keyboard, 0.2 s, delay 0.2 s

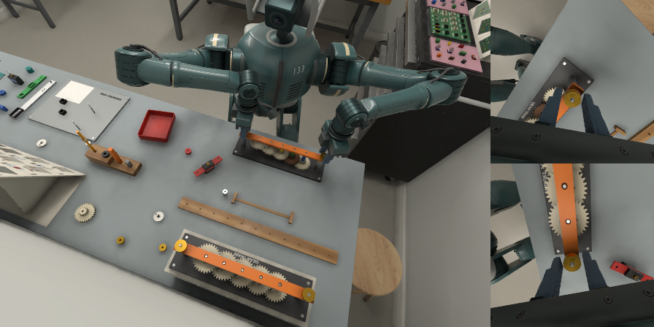R 35 682 527, 0 100 0, -19 0 -98, 32. L 302 680 434, 0 100 0, 9 0 -100, 32. Base. Camera 785, 5 86 50, 100 -5 0

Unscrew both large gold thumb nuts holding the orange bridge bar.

R> e25 L> e25
